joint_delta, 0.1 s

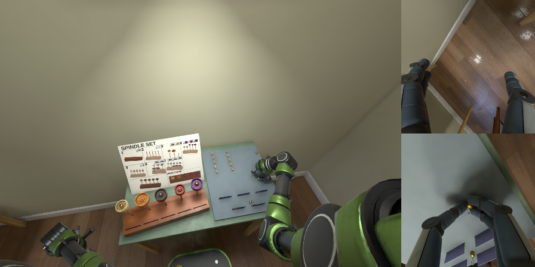R joints 35 9 82 40 -91 91, 482 -416 835, 0 0 -100, -58 -82 0, 2, tips 0 -11 146, 12 8 147, -12 10 147. L joints 54 3 75 -6 -92 -14, 322 558 741, 30 29 -91, -71 -57 -42, 126, tips 0 75 145, 12 -74 147, -12 -74 147. Torso joints 713. Base. Head -9 49. Camera 110 -11 1716, 65 -10 -75, -15 -99 0

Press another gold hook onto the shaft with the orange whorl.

R500500499500501499498t500504498i500498499m500496498 B500500500
